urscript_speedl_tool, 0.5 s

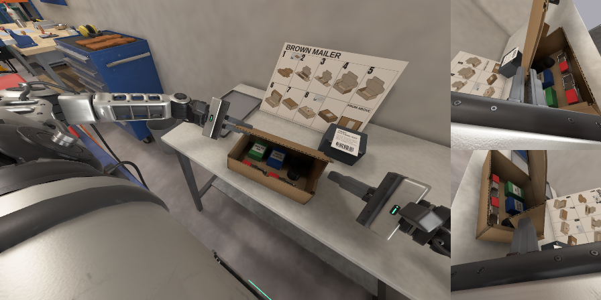R 259 304 189, -46 34 82, 29 -82 50, 0. L 65 284 338, 95 21 -25, -31 82 -48, 7. Base. Head 36 48. Camera 1286, 0 74 67, 100 0 0

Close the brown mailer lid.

speedl(in_tool([0.033, 0.062, -0.066, 0.29, -0.19, 0.00]), a=5) # right
rq_move(255) # right
speedl(in_tool([0.000, 0.000, 0.000, 0.00, 0.00, 0.00]), a=5) # left
rq_move(254) # left
set_base([0.000, 0.000, 0.000])
set_head([0.00, 0.00])
